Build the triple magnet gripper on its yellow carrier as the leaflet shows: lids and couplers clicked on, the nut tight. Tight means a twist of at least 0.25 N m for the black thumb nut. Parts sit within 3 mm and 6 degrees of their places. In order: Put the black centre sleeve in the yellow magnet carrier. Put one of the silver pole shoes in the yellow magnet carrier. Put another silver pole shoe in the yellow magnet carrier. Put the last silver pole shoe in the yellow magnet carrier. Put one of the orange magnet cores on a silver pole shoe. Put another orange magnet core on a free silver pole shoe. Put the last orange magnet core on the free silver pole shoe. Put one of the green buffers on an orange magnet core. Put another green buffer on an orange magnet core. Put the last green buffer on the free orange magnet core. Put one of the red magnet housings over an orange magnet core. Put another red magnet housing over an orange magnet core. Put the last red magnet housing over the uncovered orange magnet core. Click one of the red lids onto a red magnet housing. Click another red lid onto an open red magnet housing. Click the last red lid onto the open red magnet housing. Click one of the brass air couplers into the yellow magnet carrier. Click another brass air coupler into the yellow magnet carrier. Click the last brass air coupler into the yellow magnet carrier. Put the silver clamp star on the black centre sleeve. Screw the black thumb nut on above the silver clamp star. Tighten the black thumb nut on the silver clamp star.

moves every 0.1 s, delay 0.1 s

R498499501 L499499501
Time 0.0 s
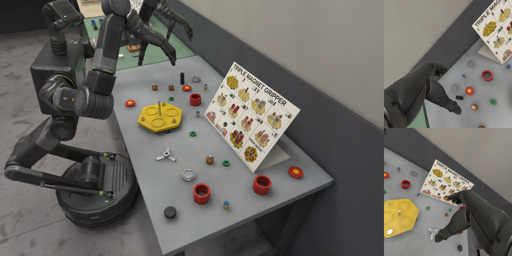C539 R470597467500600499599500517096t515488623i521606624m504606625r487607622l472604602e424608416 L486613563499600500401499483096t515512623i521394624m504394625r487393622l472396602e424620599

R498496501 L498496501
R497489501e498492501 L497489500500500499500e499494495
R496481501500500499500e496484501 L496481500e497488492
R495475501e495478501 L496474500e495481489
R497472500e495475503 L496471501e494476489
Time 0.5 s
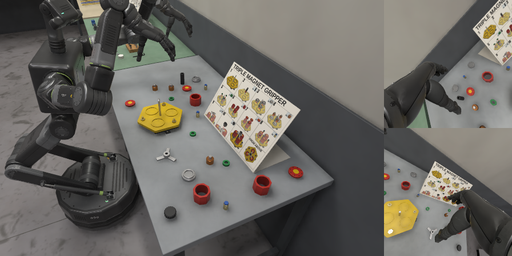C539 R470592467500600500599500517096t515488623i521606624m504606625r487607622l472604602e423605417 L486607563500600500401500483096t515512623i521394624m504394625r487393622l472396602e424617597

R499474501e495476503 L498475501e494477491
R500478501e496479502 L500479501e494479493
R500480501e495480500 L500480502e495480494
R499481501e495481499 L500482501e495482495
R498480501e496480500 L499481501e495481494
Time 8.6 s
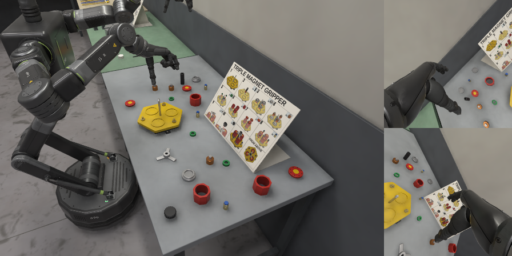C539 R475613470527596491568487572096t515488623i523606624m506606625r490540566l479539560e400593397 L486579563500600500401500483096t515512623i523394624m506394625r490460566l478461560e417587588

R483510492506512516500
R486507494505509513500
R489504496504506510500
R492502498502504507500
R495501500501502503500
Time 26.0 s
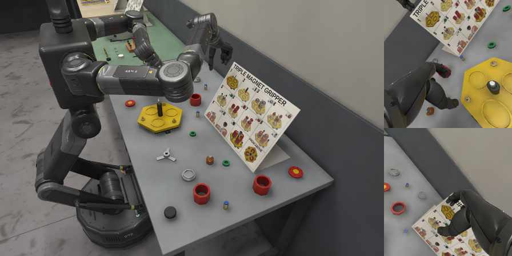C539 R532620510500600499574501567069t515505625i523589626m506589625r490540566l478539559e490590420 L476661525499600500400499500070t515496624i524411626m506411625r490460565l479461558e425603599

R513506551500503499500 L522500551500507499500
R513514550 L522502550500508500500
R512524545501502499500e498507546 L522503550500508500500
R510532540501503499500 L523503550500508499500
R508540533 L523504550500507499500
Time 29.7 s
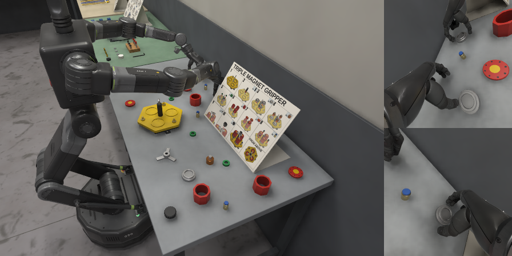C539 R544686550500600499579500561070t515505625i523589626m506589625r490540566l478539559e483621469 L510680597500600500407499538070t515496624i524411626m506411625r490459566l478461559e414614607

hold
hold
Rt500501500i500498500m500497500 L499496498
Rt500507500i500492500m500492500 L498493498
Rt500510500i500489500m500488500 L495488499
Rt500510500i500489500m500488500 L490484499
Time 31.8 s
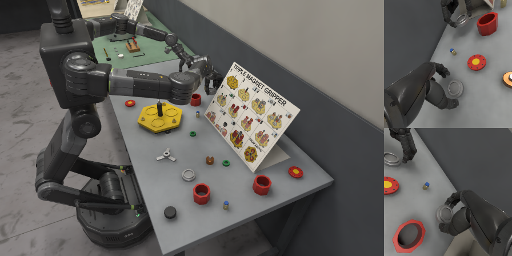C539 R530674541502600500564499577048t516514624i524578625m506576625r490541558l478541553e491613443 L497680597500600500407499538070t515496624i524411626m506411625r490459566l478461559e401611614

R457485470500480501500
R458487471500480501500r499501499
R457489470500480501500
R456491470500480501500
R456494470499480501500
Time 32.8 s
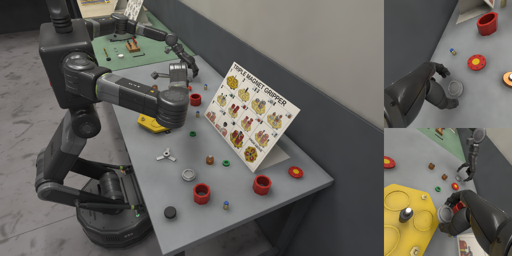C539 R483666509502600500497500600048t516514624i524578625m506576625r490542556l478542551e486609407 L497680597500600500407499538070t515496624i524411626m506411625r490459566l478461559e401611614

R488523492500495501500
R495520497
R498513499
R498505499
hold
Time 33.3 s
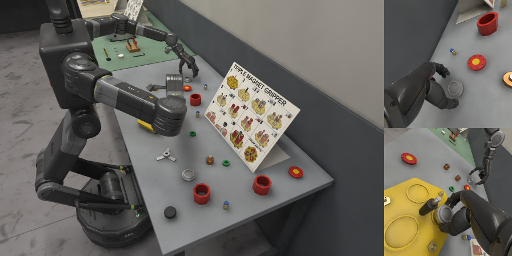C539 R477675505501600500487500599048t516514624i524578625m506576625r490542556l478542551e484613404 L497680597500600500407499538070t515496624i524411626m506411625r490459566l478461559e402611614

R499498500
hold
hold
hold
hold
R499498500 L499499500
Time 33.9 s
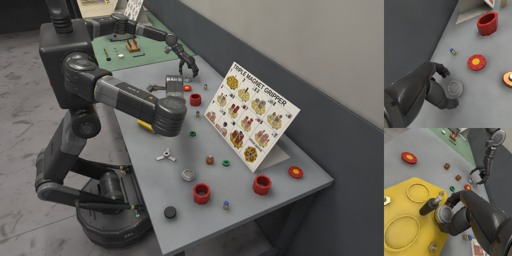C539 R476676505500600500487500599048t516514624i524578625m506576625r490542556l478542551e484614404 L497680597500600501407499538070t515496624i524411626m506411625r490459566l478461559e401611614

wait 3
R500501500 L499501500
R500503500 L499502499
R500504500 L499505499
R500503500 L499507499
R499503500 L499510500
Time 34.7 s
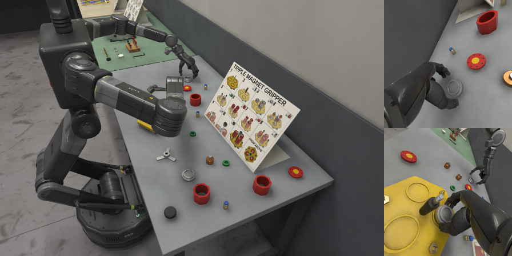C539 R477678505500600500487500599048t516514624i524578625m506576625r490542556l478542551e484615405 L497682597500600500407499538070t515496624i524411626m506411625r490459566l478461559e402612614

R499503500 L499511499
R499503500 L499510499
R499503499 L500506500
L500503500
Ri497486497m500488497r500501500
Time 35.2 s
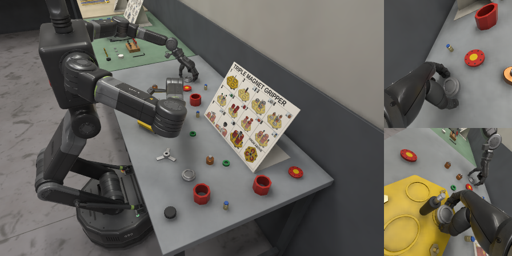C539 R477680505501600501487499599048t516513624i524577625m506576625r490542556l478542551e484616405 L497687597500600500407499538070t515496624i524411626m506411625r490459566l478461559e402615613

hold
hold
R500503499t501514498i499493499m500494499 Lt500494500i500505500m500506500
Rt500501500i501500500m500500501r500499500 Lt500488500i500511500m500511500
R500502498t500499500i501501500m500501500 Lt500487500i500511500m500512500
Rt500499500i501502500m500503500 Lt500488500i500512500m500512500
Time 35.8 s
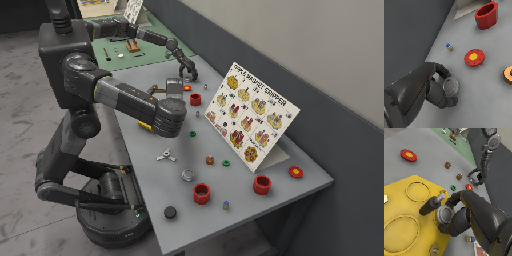C539 R477680506501600501487499599050t516511624i524577625m506575624r490542556l478542551e484616405 L497687597500600500407499538055t515488624i524419626m506418625r490459566l478461559e403615613

Rt500499500i500503500m500503500 Lt500501500i500501500m500501500
R499501499t500498500i500503500m500504501 Lt500491499i499504499m500504498r500500499l500500499
R499499499t500493500i500508500m500511501r500500503l500499503 Lt501480496i499508498m500508497r500500497l501500497
R499496499t499493500m500514502r500499504 Lt502473495i499512498m499511497
R499490498t499496500m500512501r500498507l501498506 Lt502475495r500500497l501499497
R500484497t500501500m500503500 L499497499t502473495i498515498m500514497r500500497l501499497
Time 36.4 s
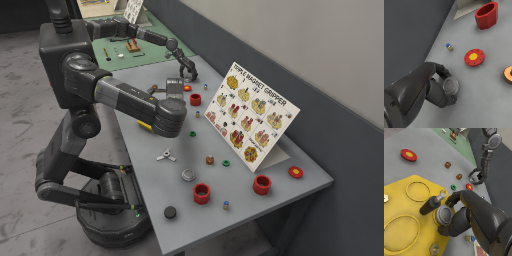C539 R477679505500600500487500599066t516505624i524586625m506586625r490542559l478541553e484615405 L497687597499600500407499538049t515485624i524421625m506421625r490460564l479461557e402615613

R501483490500499500500t500502500m500498500r500500504l500500503 L499493498e501494501
R503485482500498500500t500502500i499500500r500500502l500500502 L499487495500501500500r500500497l500500498
R505487472500497500500r500500502l500500502 L501478483500503500500
R507489465500497500500r500500502 L501473471500505500500t502473494r500499497l500500498
R509490461500497500500 L501470459500507500500
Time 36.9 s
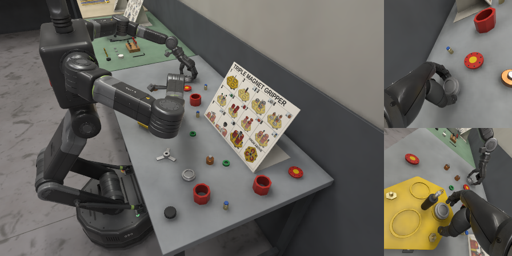C539 R478672499501600500485500599067t515506624i524587625m506588625r490540565l478539558e481611398 L497683594499600500408499539048t515485625i524422625m506422625r490460560l479460554e402612613

R509491460500497500500 L499470452500509500500e509485498
R509493460499497500500 L498471447500510500500r500499498l500499499e513483496
R508494460499497500500 L497472446500510500500
R508496460500497500500 L495475447500510500500
R508496459500497500500 L493476446499510500500t501473494r499499499l500499499
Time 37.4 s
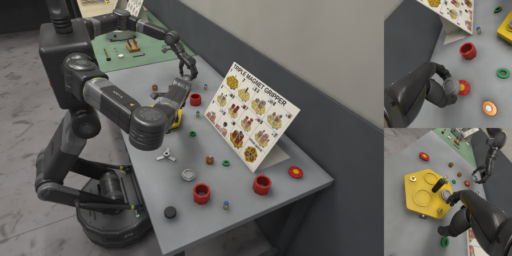C539 R483668478501600500479500598066t515506624i523587625m506588625r490540566l478539559e470606382 L497669570499600501415499553048t515485624i524422625m506422625r490458557l479459552e407605612

R509497460500497500500 L490477446499510500500
R508498461499496500500 L488478447500510500500e515488491
R508498461499496500500 L486480447500511500500e517487489
R509498460499497500500 L484481447500511500500e517488488
R508499460500497500500 L482482448499510500500e517491487
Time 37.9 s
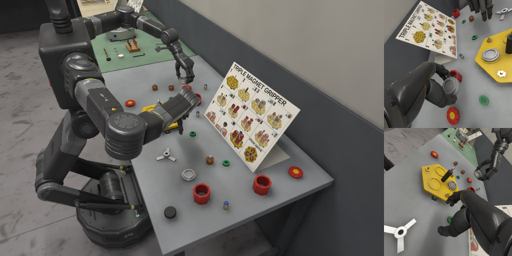C539 R487667457501600500473500596066t515506624i523587625m506588625r490540566l478539559e457602371 L492659542500600501427499568048t515485624i524422625m506422625r490457556l478458551e415599607

R507500461500497500500 L480483449499510500500e518491486
R507501461499497500500 L478486450499511500500e518492485
R508502461499497500500 L476488450500511500500e519493483
R509502461500497500500 L475489450500511500500e520493480
R509504460500497501500 L473493450500511500500e522495476
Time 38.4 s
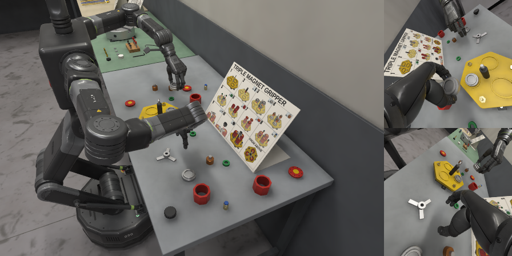C539 R491668438501600500469500595066t515506624i523587625m506588625r490540566l478539559e448599365 L483652518500600501439500579048t515485624i524422625m506422625r490457556l478458551e425595599

R509504461499496500500 L471496451499511500500e521495475
R508506462499496500500 L469503453499510500500
R507506466 L470512458499509500500
R505509471499498500500 L473522465500508500500
R504511479499498500500 L483533479500505500500
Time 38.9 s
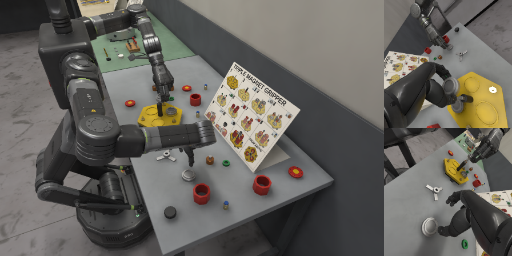C539 R497671416501600501463499593066t515506624i523587625m506588625r490540566l478539559e445598363 L467652490500600501457500590048t515485624i524422625m506422625r490457556l478458551e435594587

R503513487 L491541491
R501515494 L497542499499501500500
R500514499 L499534501
R499511500 L500524501e501514495
R499507500 L499514500t503473494
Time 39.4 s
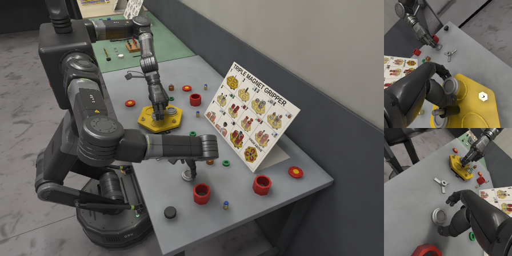C539 R498678409500600500461500592066t515506624i523587625m506588625r490540566l478539559e446599364 L463672485500600500461500592048t515485624i524422625m506422625r490457556l478458551e438607582

R499503501 L499505500
hold
hold
hold
hold
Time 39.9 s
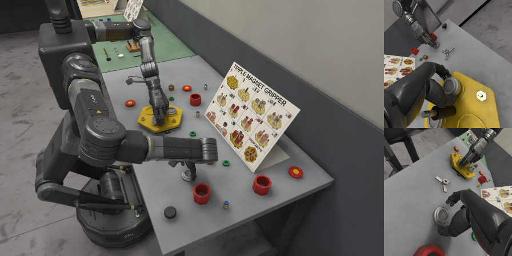C539 R498681409500600500461500592066t515506624i523587625m506588625r490540566l478539559e447600364 L462676484500600500461500592048t515485624i524422625m506422625r490457556l478458551e438610581

hold
hold
L500498502
R499498502
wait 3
R499501501t500498500i500502500m500502500 L499500501
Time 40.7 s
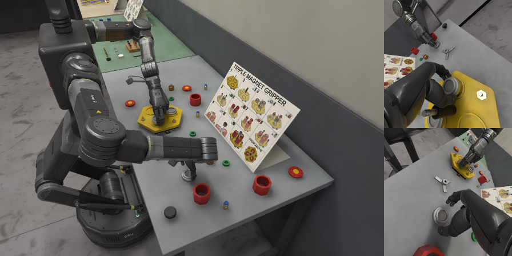C539 R498680409501600500461500592066t515506624i523587625m506588625r490540566l478539559e447600364 L463676485500600500461500592048t515485624i524422625m506422625r490457556l478458551e437609582

R499503501 L498502502
R499505502 L498504502
R499507502 L499504501
R499509501 L499504501
R500510501 L499503501
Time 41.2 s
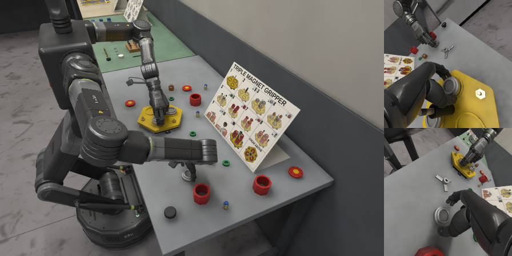C539 R498683410500600500461500592070t515504624i523589625m506589625r490540566l478539559e448600365 L462678485500600500461500592048t515485624i524422625m506422625r490457556l478458551e437611582

R500509501 L499503501
R499507501 L499503501
hold
R499500500
hold
